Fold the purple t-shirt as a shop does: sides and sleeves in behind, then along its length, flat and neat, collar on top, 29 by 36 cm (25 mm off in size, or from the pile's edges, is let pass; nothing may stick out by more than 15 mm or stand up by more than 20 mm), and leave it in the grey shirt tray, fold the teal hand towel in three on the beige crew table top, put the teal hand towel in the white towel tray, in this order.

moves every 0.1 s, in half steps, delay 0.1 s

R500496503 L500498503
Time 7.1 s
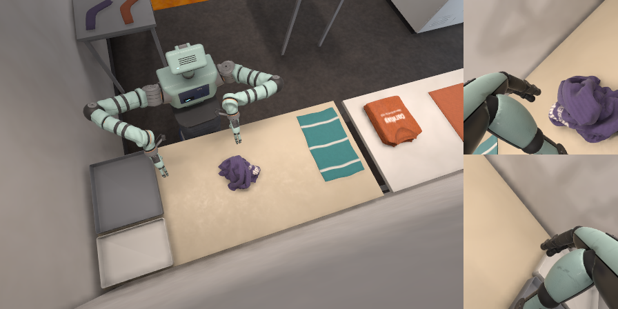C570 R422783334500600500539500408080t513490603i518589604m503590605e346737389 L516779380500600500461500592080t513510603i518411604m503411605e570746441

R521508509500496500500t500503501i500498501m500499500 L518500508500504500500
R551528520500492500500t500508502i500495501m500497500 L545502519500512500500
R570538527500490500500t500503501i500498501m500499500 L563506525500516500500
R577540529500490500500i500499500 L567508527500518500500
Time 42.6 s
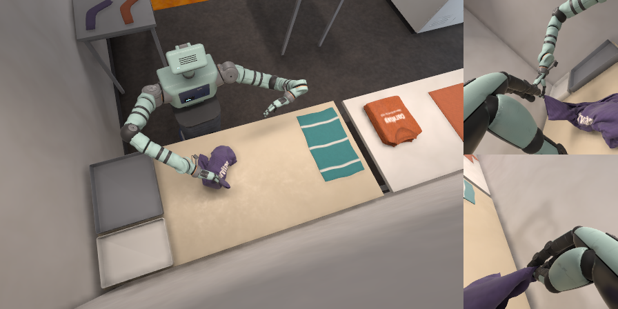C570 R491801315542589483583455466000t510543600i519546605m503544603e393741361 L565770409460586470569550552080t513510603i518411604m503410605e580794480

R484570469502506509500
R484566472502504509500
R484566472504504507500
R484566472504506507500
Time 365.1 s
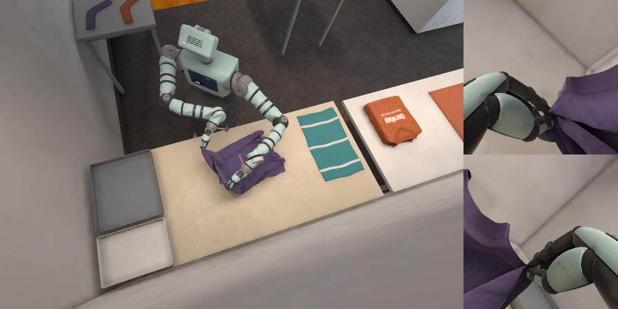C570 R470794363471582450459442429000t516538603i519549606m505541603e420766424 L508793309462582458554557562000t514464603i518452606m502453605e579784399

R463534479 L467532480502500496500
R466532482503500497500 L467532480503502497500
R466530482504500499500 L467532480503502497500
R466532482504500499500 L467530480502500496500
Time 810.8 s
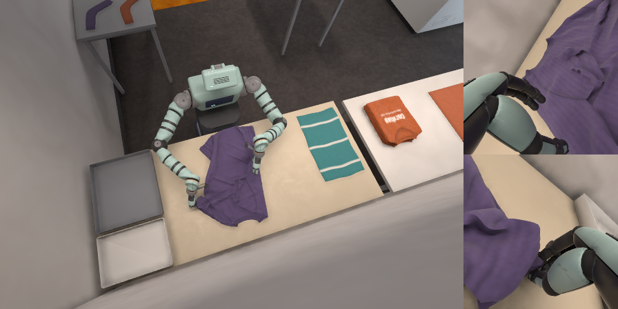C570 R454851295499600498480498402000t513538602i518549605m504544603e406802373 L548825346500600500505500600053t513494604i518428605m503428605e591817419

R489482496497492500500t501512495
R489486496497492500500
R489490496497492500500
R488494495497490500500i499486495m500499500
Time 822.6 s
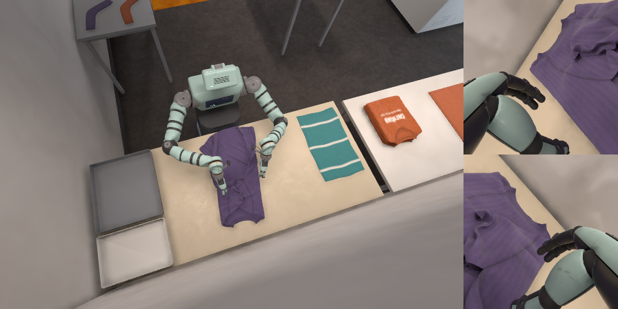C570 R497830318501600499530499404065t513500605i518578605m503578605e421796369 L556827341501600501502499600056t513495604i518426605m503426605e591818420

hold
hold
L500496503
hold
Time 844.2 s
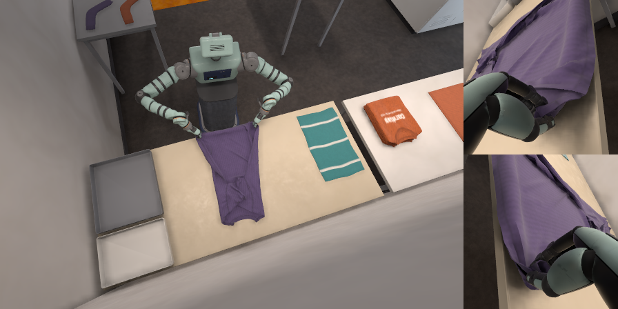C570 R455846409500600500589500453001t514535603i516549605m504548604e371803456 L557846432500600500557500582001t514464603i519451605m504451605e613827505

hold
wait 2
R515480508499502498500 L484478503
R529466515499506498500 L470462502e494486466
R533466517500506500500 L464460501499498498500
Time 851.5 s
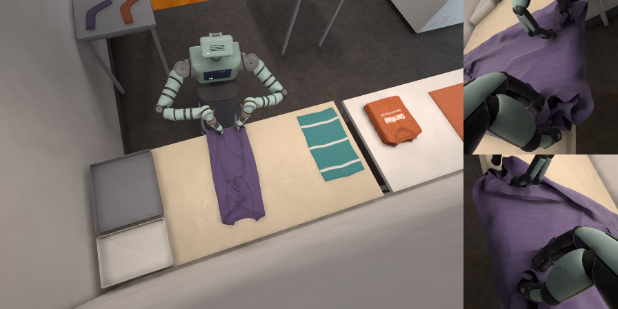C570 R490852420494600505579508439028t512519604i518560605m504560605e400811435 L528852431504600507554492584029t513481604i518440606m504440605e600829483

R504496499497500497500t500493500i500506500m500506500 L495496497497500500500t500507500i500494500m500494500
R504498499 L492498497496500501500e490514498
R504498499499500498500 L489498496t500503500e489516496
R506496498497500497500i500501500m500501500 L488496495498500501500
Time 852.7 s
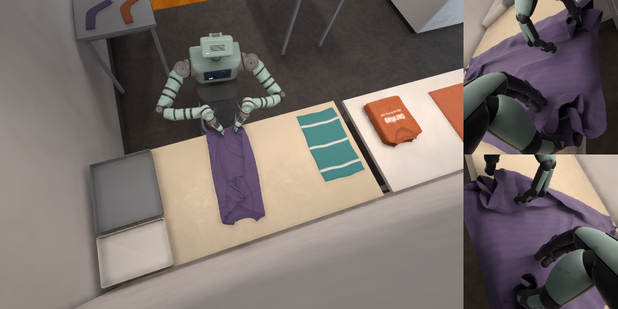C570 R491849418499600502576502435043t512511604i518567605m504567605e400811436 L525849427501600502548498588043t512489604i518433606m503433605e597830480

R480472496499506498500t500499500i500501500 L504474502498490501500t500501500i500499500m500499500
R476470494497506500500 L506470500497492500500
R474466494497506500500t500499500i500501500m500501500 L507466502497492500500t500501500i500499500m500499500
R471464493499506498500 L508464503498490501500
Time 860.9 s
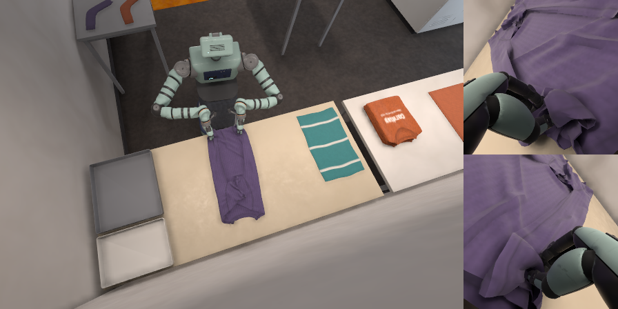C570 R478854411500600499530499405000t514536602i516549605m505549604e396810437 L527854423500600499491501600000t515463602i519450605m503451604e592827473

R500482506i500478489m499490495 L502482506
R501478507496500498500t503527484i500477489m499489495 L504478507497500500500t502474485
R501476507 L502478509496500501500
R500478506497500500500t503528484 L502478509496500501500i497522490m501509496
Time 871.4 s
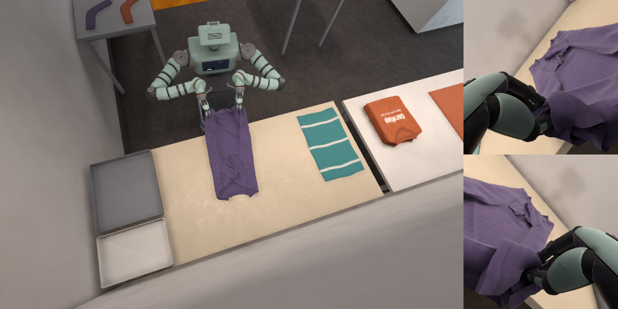C570 R473829438507597476529475407000t515537603i518550606m502548605e390796454 L525828451502597476492524597000t515463602i519450606m504451605e594811488

hold
hold
hold
hold
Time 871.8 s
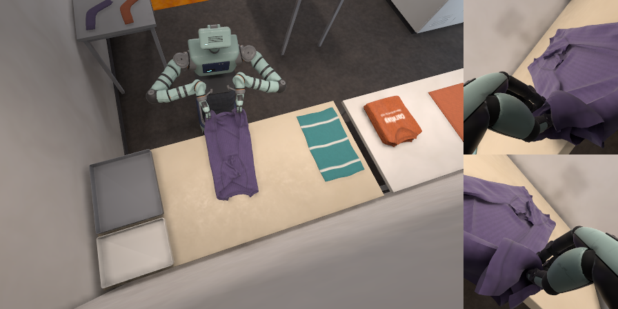C570 R473829437507597477529476407000t515537603i518550606m502548605e390796454 L525828450502597476492524597000t515463602i519450606m504451605e594810488

hold
hold
hold
hold
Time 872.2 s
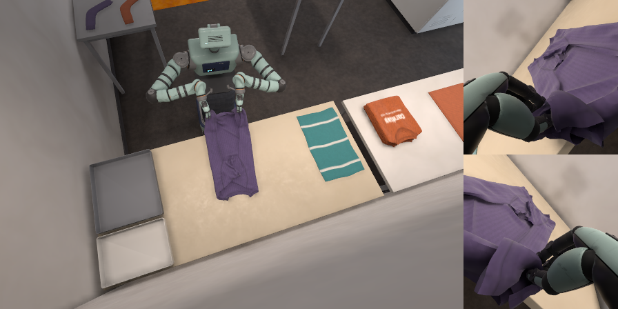C570 R474829437507597477529476407000t515537603i518550606m502548605e391796454 L525829449502597476492524597000t515463602i519450606m504451605e594811488

hold
hold
hold
hold
R500486500 L499486498497500500500
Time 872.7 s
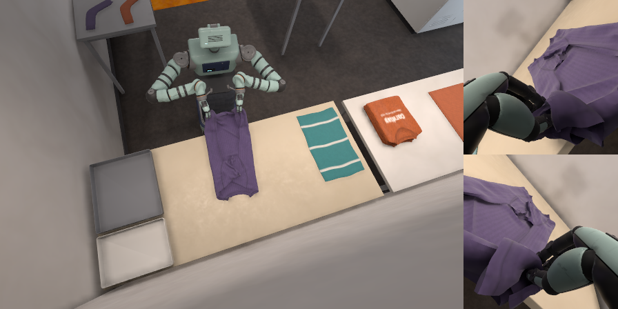C570 R473829437507597477529476407000t515537603i518550606m502548605e390796454 L525829449502597476492524597000t515463602i519450606m504451605e594810488

R500474497497500500500 L500476494
R502472496496500498500 L502472493497500500500
R502474493496500498500 L501474492494500500500
R501474492496500498500 L502476490
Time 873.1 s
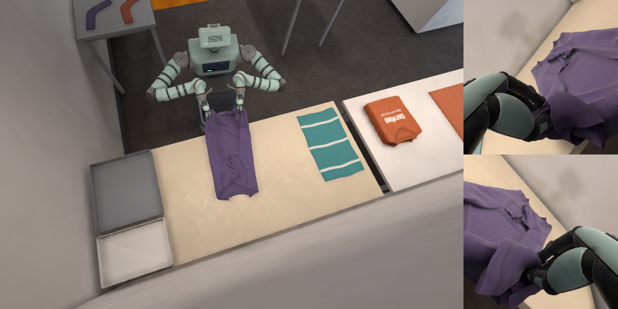C570 R474823435508596474529473408000t515537603i518550606m502548605e390793454 L525823447502596473492527596000t515463602i519449606m504451605e594808487

R502476490496500498500 L502478487497500500500
R502478490496500498500 L502478487494500500500
R502480490496500498500 L501480486494500500500
R504482489496500498500 L501482486494498500500
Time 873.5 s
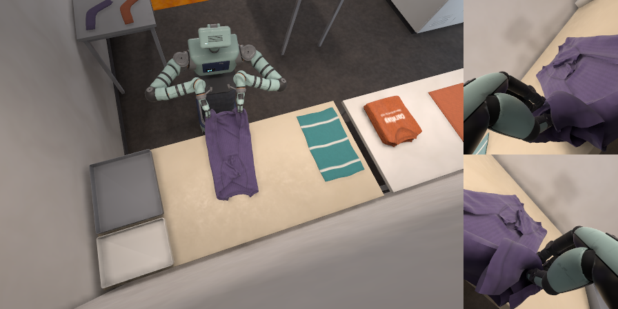C570 R474819432509596472528470409000t515537603i518550606m502548605e390791454 L526819443503595470492530595000t515463602i519449606m504451605e594806487

R502484487 L503482485
R502486487 L503484482
R504488486 L503486482i497524488
R504490483 L503488479501500502500e495514497
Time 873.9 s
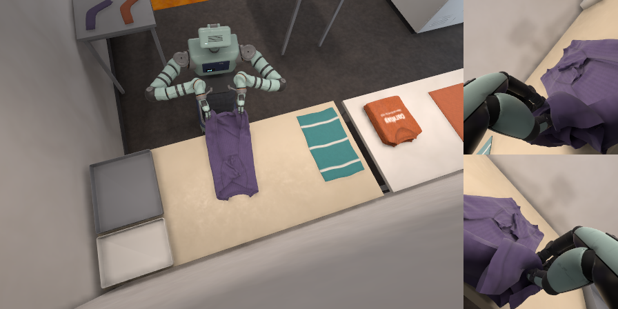C570 R475817429509595471528470409000t515537603i518550606m502548605e391791454 L527817439503595470491530595000t515463602i519449606m504451605e593806486

R504490480501500502500 L503488476e492514497
R503490479 L505488475502500499500e493510495
R503490479 L505488475
R503494476502500499500 L503490473501500502500
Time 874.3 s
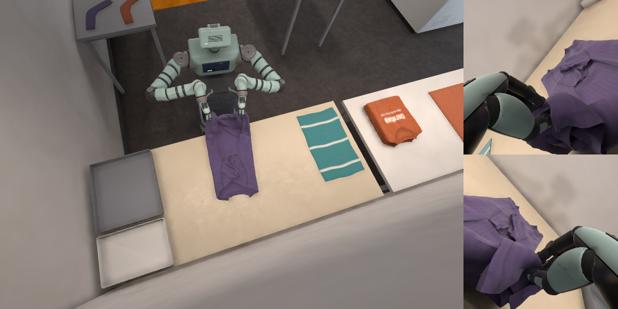C570 R476816424508596472528471409000t515537603i518550606m502548605e391791453 L528815433503596472491529595000t515463602i519449606m504451605e592808485

R505494478503500500500 L503492473501500502500
R502496487 L503494485
hold
L500496503
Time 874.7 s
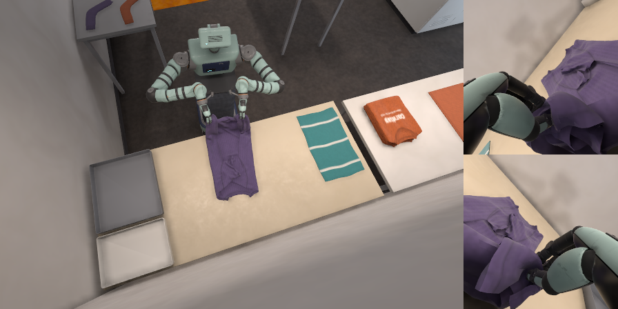C570 R477815420508596474528472408000t515537603i518550606m502548605e392792453 L529814429502596472491528596000t515463602i519449606m504451605e591808484

hold
hold
hold
B502500500
B508500500
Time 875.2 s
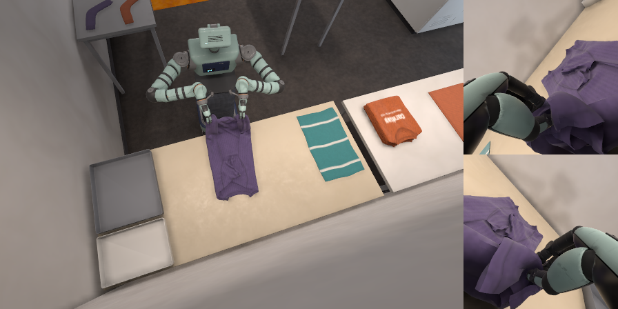C570 R476815420508596474528472408000t515537603i518550606m502548605e392792453 L529814429502596472491528596000t515463602i519449606m504451605e591808484

B519500500
B530500500
B540500500
B547500500
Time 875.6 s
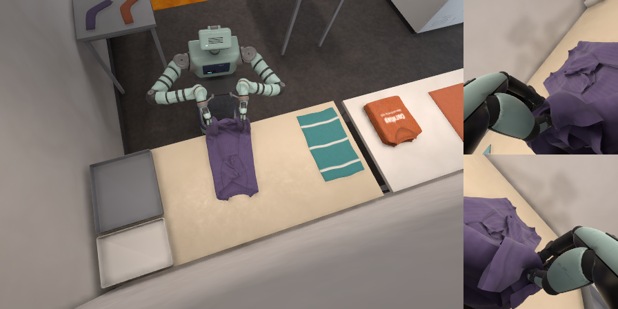C570 R479815408508596474528472408000t515537603i518550606m502548605e395792440 L531814416502596472491528596000t515463602i519449606m504451605e593809472

B552500500
B555500499
B556500499
B553500500
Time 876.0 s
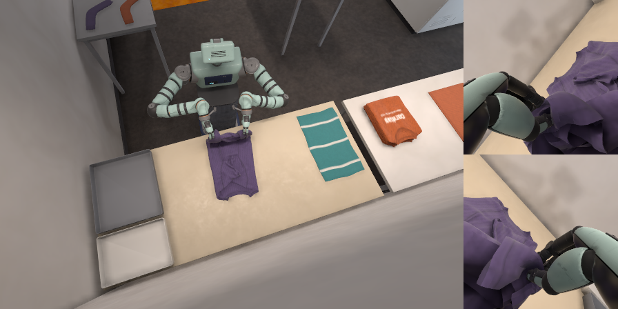C570 R482815387508596474528472408000t515537603i518550606m502548605e398792417 L534815395502596472491528596000t515463602i519449606m504451605e597808448

B548500500
B542500500
B533500500
B523500500
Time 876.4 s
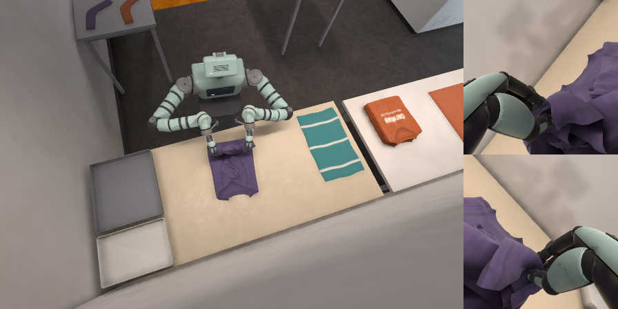C570 R486816365508596474528473408000t515537603i518550606m502548605e402792399 L538815373502596472491528596000t515463602i519449606m504451605e601808429

B512500500
hold
hold
hold
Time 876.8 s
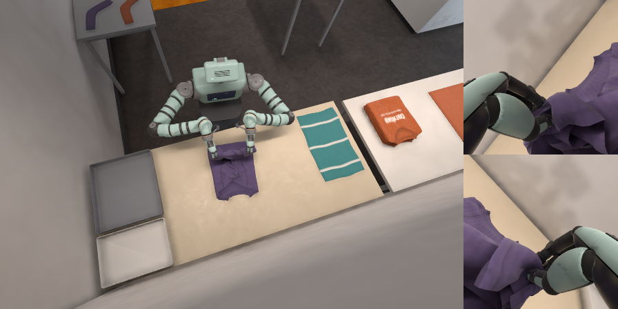C570 R486815363508596473528472408000t515537603i518550606m502548605e402792396 L539814371502596472491528596000t515463602i519449606m504451605e601808426

hold
hold
hold
hold
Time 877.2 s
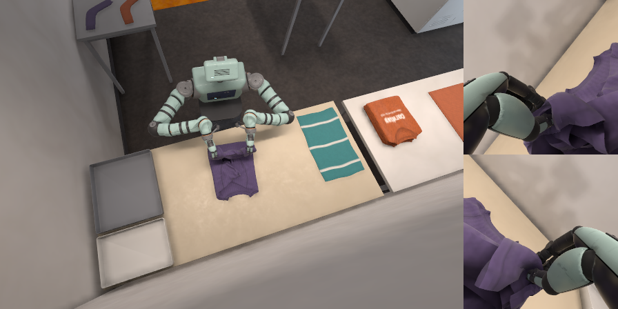C570 R487816362508596474528473408000t515537603i518550606m502548605e402792395 L539815371502596472491528596000t515463602i519449606m504451605e601808426

R500494506
hold
hold
R502506487504500502500 L502506487506500500500
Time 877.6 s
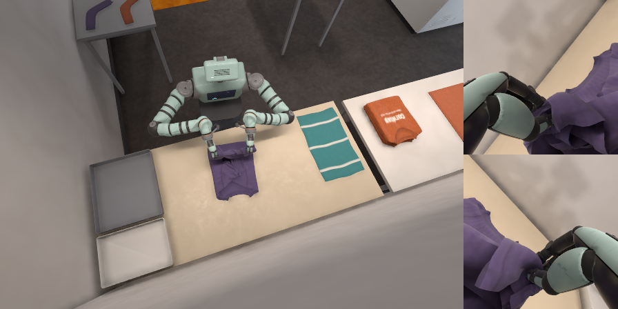C570 R486815363508596473528472408000t515537603i518550606m502548605e402792396 L539814371502596472491528596000t515463602i519449606m504451605e601808426

R505516475510500502500 L505516475511500501500
R507520471513500502500 L505520472511500501500
R505520472511500504500 L505520472511500501500
R505518475511500504500 L505520475514500501500
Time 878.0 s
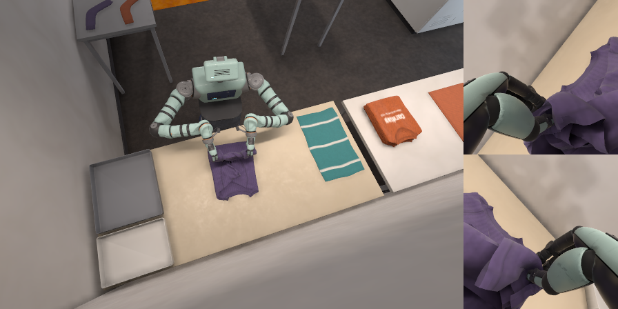C570 R488820357506598482529481406000t515537603i518550606m502548605e405794394 L540819365502598481491519598000t515463602i519449606m504451605e599810425

R505518475511500504500 L503520476511500501500
R505520475511500504500 L505520475511500501500
R503520476511500504500 L506520476511500501500
R505522478511500504500 L505520478511500501500
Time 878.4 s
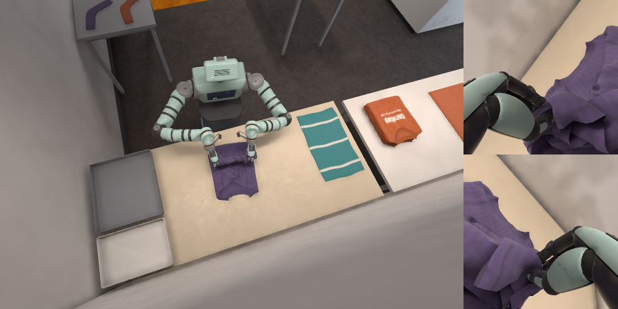C570 R489825351502600492529491405000t515537603i518550606m502548605e408796393 L541825359501600491491509599000t515463602i519450606m504452605e596812424

R505522478511500504500 L505522478513500500500
R505522478513500502500 L503524476514500501500
R503522479514500504500 L503524476514500501500
R504524480514500504500 L503524479514500501500
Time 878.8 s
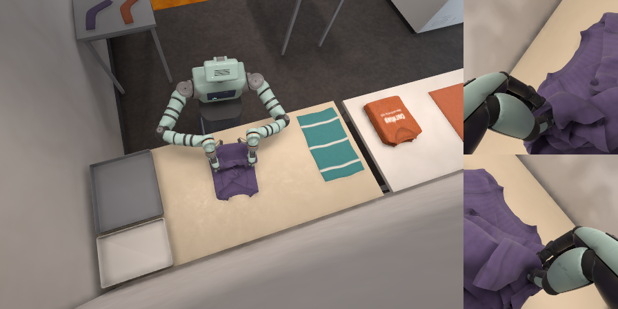C570 R490831346500600501530501404000t515537603i518550606m502548605e413799391 L542830354500600501491499600000t515463602i519450606m504452604e593813421

R505526478514500504500 L503524479514500501500
R504526480514500504500 L503526479514500501500m500511495
R504524483514500504500 L503526482514500501500
R503522485514500504500 L504522483514500501500t502472483
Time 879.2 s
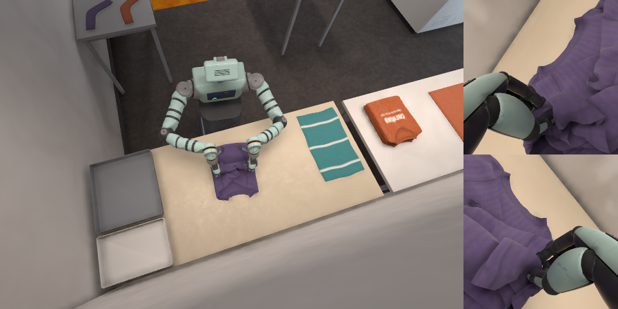C570 R490837342496599513529513405000t515537603i518549606m502548605e418801389 L543837349499599513491487599000t515463602i519450606m503452604e588814419

R503520485514500504500 L503520485514500501500m502510495
R502518487512500505500t503529482 L502518487513500502500
R502516490511500504500 L502516490511500501500
R503514492511500504500 L501514492511500501500
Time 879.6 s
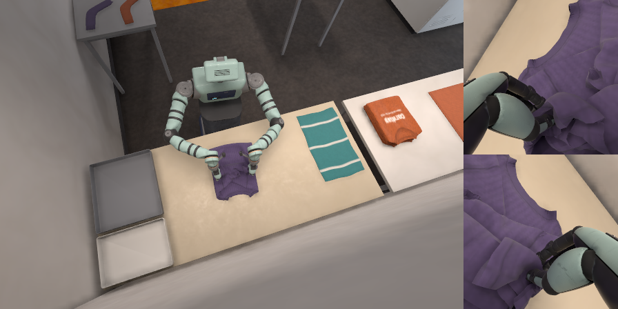C570 R491842338493597524529525408000t515536603i518549606m502548605e424802388 L543842346498597524491475597000t515463602i519450606m504452605e584813416

R501512492511500504500 L501512492511500501500
R502512493511502504500 L501512492513500500500
R500510494511500504500 L502510493514500501500
R500508494511500504500 L502510496513500502500
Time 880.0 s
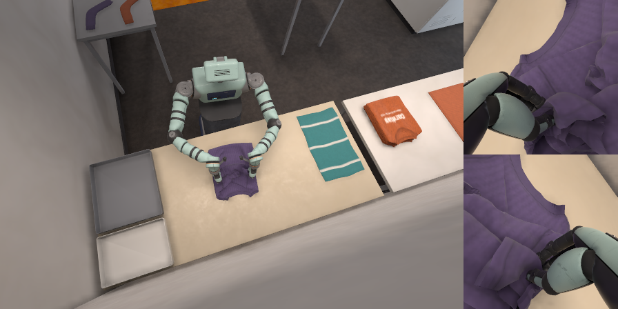C570 R492846336490594533528534410000t515536603i518549606m502548605e430803388 L544845344497594535492465593000t515463602i519450605m504452605e578812414

R502508499511500504500 L500506497511500501500
R500504500 L500502500
hold
hold
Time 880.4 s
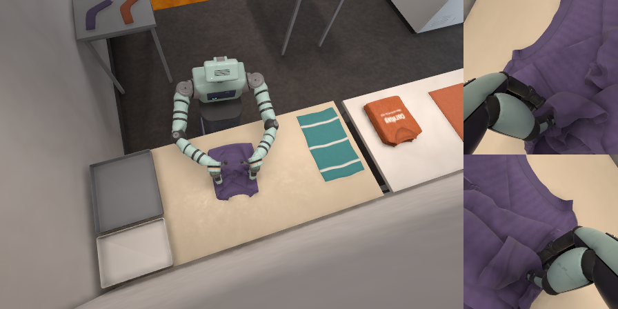C570 R492848335488591539527541413000t515536603i518549606m502548605e434803387 L544847343496591541492459591000t515463603i519450605m504452605e575811413

R500496503500500500500
R500496503
hold
hold
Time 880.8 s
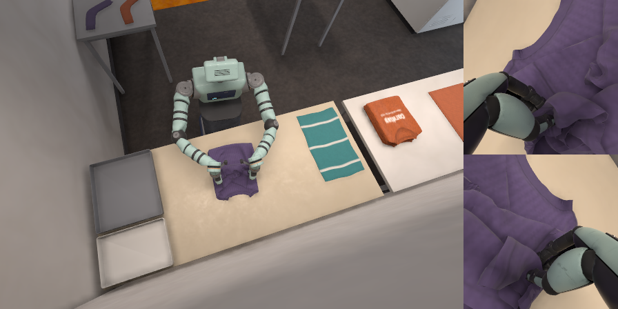C570 R492848335488591539527541413000t515536603i518549606m502548605e434803387 L544847343497591541492459591000t515463603i519450605m504452605e575811413

R497498508493500498500 L499498508492500499500
R496500514486500496500 L496500514485500497500
R499502517482500494500 L496502517483500499500
R497502515482500494500 L497502515482500500500
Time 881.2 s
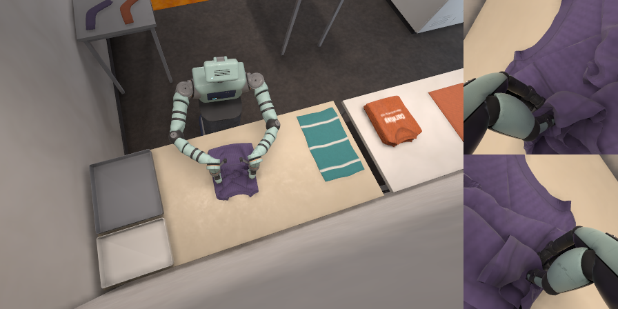C570 R491848337491595528528530409000t515537603i518549606m502548605e428804388 L543848345498595530492470595000t515463602i519450606m504452605e580814415

R496502514483500496500 L498502513483500499500
R498502513485500495500 L498504513483500499500
R499504511485500495500 L496504511483500499500
R498504510483500496500 L498502510483500499500
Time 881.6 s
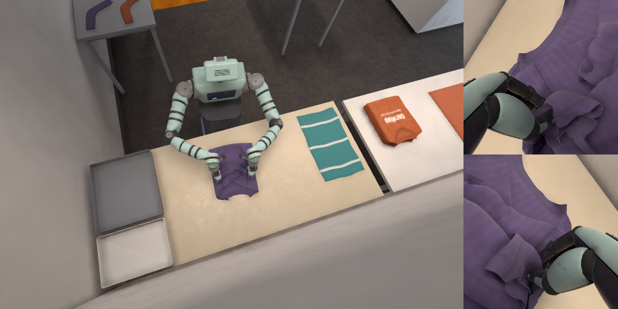C570 R491850339494598518529519406000t515537603i518549606m502548605e421807390 L543849346499598518491482598000t515463602i519450606m504452605e586819419

R498504510485500495500 L498504510484500500500
R499504508488500495500 L498504510486500499500
R498504507486500496500 L499504508487500498500
R498506507486500496500 L498506507487500500500
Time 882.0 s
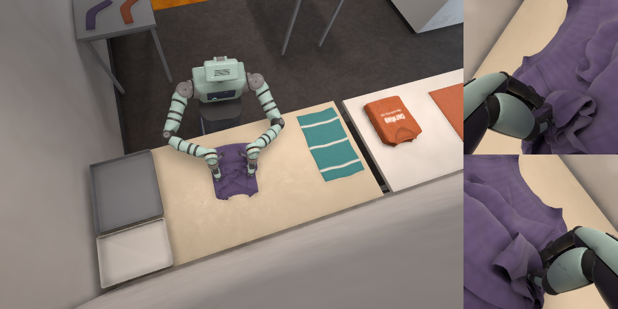C570 R491851340498600506530507405000t515537603i518550606m502548605e417809391 L542851347500600507491493599000t515463602i519450606m504452605e589822422

R498506507489500496500 L498506507487500500500
R498508507489500496500 L498506507487500498500
R498508504486500496500 L498506507487500498500
R498508504487500498500 L500508506489500499500
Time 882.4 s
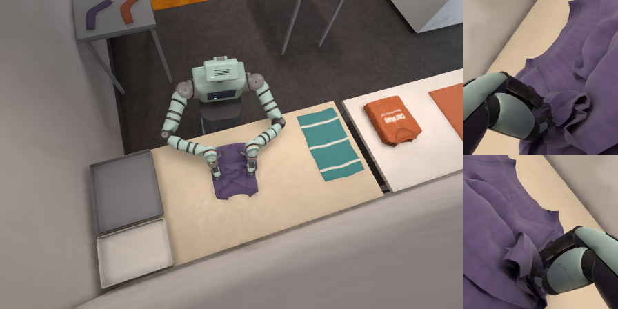C570 R491852340501600496530496405000t515537603i518550606m502548605e414812393 L542852348501600497491503600000t515463602i519450606m504452605e591826425

R500506503493500498500m502487494 L500506503492500499500
L498504501497500500500
hold
R498504501
Rm501487493
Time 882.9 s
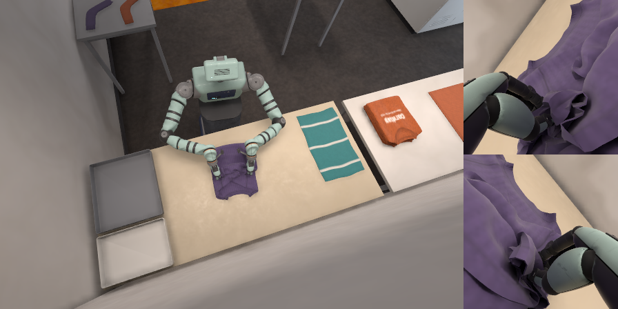C570 R491852341502600493530493405000t515537603i518550606m503548606e413813393 L542852348501600493491507599000t515463602i519449606m504452605e592827426

R499504498 L502502499
R499502496 L502502496
R500502494i497474487 L500502494
R502502490 L501502492
R501502489 L501502489
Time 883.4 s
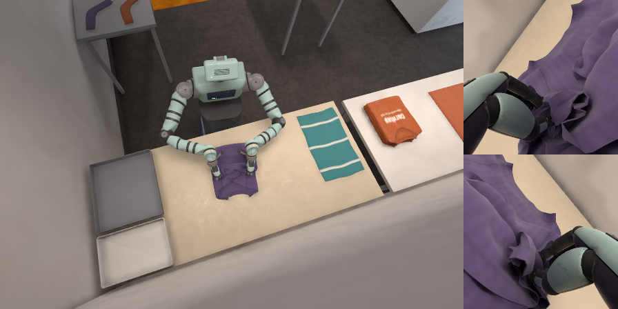C570 R491852340502600493530493405000t515537603i519550606m502548606e414813393 L542852347501600493491507599000t515463602i519450606m504452605e591826425

R502502487i497474487 L502502487499500498500
R503502485497500500500 L504502486497500500500
R501502483 L504502483497500500500
R503502482497500500500 L504502483
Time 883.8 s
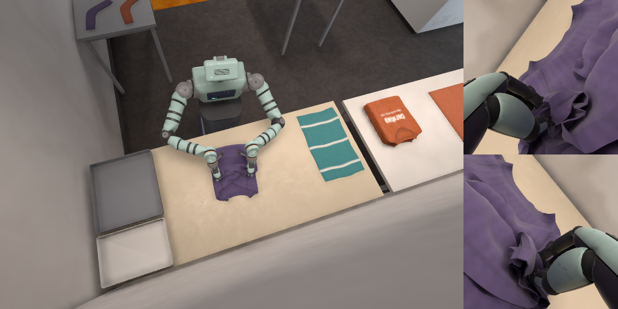C570 R491852337502600492530492405000t515537603i518550606m502548606e415813392 L543852344501600492491508599000t515463602i519450606m504452605e590826425

R503500479 L503502482497500500500
R502500477497500500500 L505502478
R503502476 L506502476497500500500
R505502475497502500500 L505502475
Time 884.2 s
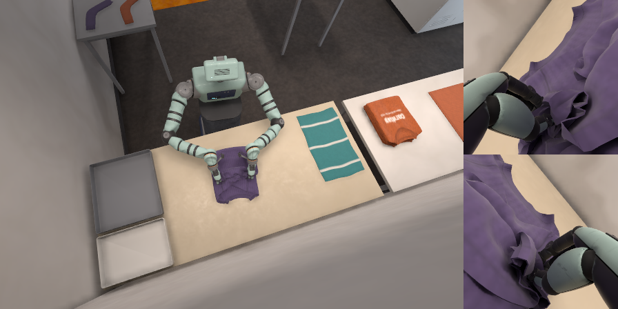C570 R492852331503600491530490405000t515537603i518550606m502548606e417813392 L544852339501599490491510599000t515463602i519449606m504452605e588825423

R505502472 L505502475497500500500
R505502469497500500500 L506502474
R505502472496500498500 L505502472497498500500
R501502483
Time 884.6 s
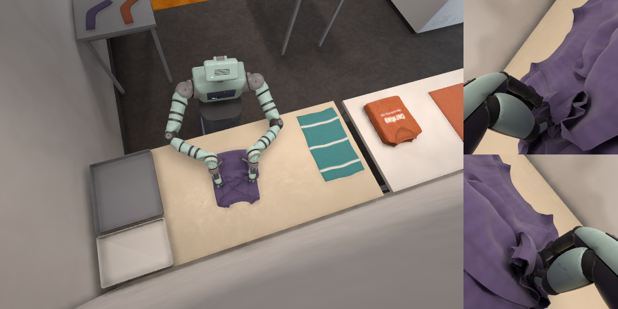C570 R493852326503599489529489405000t515537603i518550606m502548606e421813391 L545852334501599489491511599000t515463602i519449606m504452605e586824421

R500502494 L502502496499500498500
hold
hold
hold
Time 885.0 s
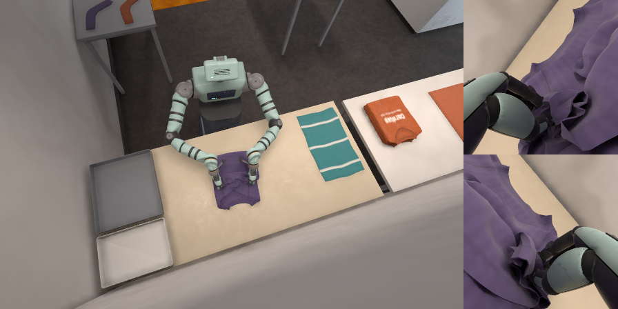C570 R494852324504599488529487405000t515537603i518550606m502548606e421813391 L545852332501599488491512599000t515463602i519449606m504452605e585824421

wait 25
R498502504 L501502504 B502500500
R498502510 L499502511 B505500500
R497502515 L499504514 B508500500
R497502521 L498502520 B511500500
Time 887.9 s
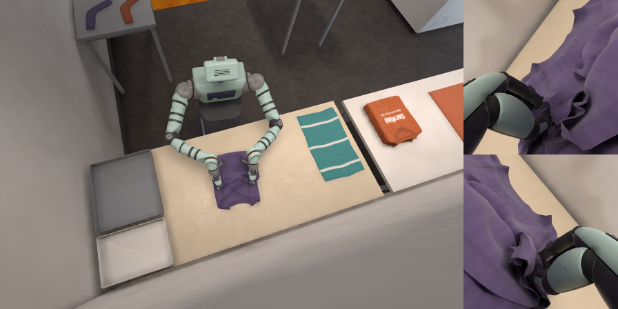C570 R494852325504599488529487405000t515537603i518550606m502548606e420814389 L545852332501599488491513599000t515463602i519449606m504452605e587825420

R497502524e489496502 L497502524 B512500500
R495502525 L495502525 B513500500
R495502525 L497502527 B513500500
R495504522 L498504523 B511500500
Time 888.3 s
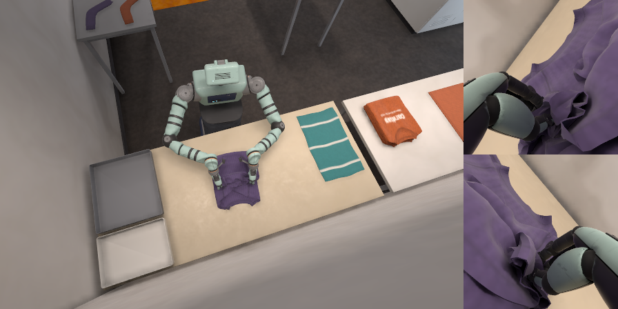C570 R494852324504599488529487405000t515537603i518550606m502548606e418813384 L545852332501599487491513599000t515463602i519449606m504452605e590826417

R497502518 L497502518 B509500500
R498500513 L499502514 B507500500
R498502507 L500502506
L500502503
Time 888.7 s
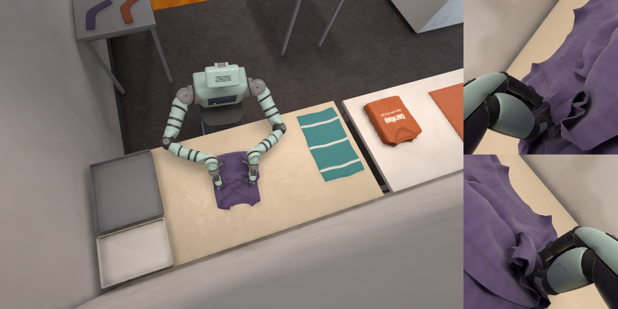C570 R494852324504599488529487405000t515537603i518550606m502548606e417813382 L545852332501599488491512599000t515463602i519449606m504452605e592827415

hold
hold
hold
hold
R500498500500500500500 L501498502500500500500
